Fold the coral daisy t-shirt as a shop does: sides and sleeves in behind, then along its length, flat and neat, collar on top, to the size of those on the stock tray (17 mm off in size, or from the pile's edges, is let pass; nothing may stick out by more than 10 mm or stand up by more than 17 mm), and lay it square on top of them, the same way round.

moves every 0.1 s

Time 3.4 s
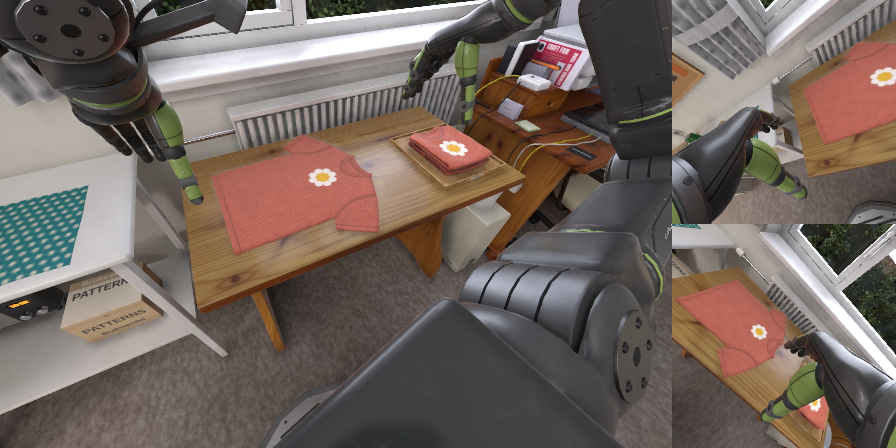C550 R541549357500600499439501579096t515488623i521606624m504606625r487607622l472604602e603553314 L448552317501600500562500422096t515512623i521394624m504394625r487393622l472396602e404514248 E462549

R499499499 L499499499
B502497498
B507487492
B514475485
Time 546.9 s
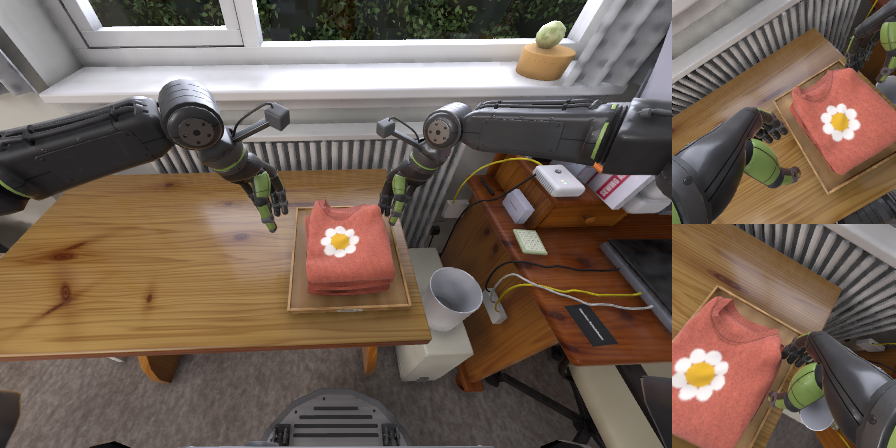C550 R528609349479583449488550586055t515512625i521582625m504582625r488582622l473584609e595535300 L470592333525589463496462407055t515488624i521418625m504418625r487417622l472416609e391546290 E500549

hold
hold
R500499499
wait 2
R499499499
R498499499
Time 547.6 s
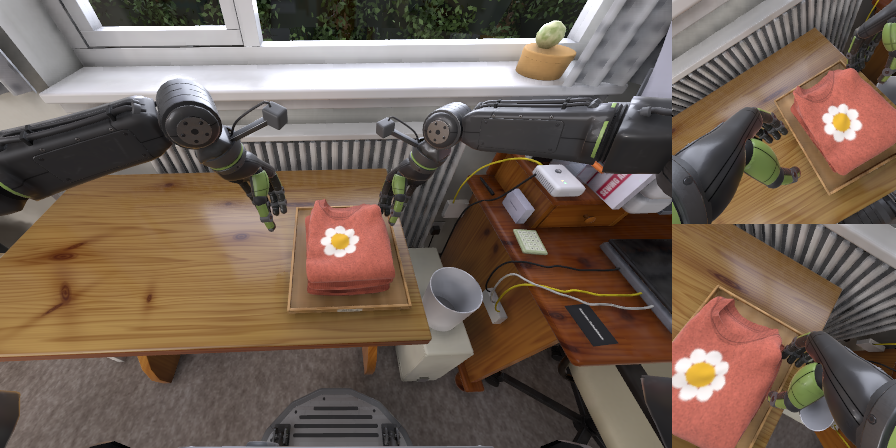C550 R527609349479583449488550586055t515512625i521582625m504582625r488582622l473584609e595534300 L470591334525589463496463407055t515488624i521418625m504418625r487417622l472416609e390546290 E500549

hold
R499499499
hold
hold
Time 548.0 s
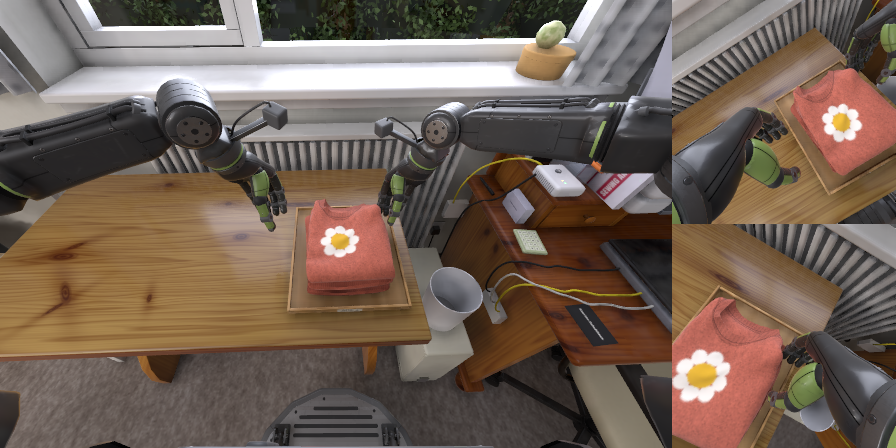C550 R527609349479583449488550586055t515512625i521582625m504582625r488582622l473584609e594534301 L470591334525589463496463407055t515488624i521418625m504418625r487417622l472416609e390546290 E500549

R503499500
R506498501
R508497502
R508497502
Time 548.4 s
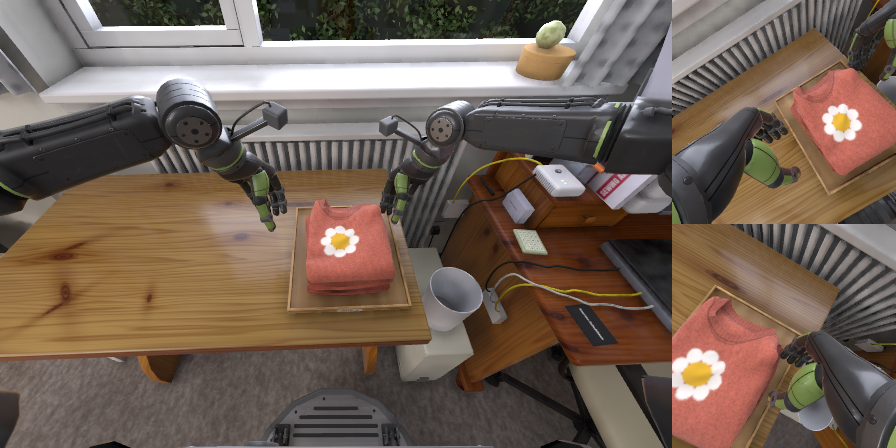C550 R529608350479583449487550586055t515512625i521582625m504582625r488582622l473584609e595535300 L470591334525589463496463407055t515488624i521418625m504418625r487417622l472416609e390546290 E500549

R508497504
R508497505
R507497505
R507496506
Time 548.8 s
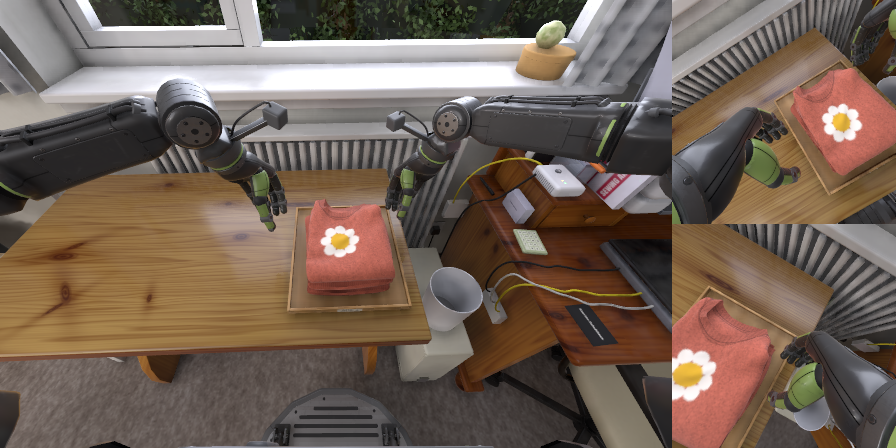C550 R532607353479583449487550586055t515512625i521582625m504582625r488582622l473584609e596535300 L470591334525589463496463407055t515488624i521418625m504418625r487417622l472416609e390546290 E500549

R505495506
R504496505
R502497503
hold
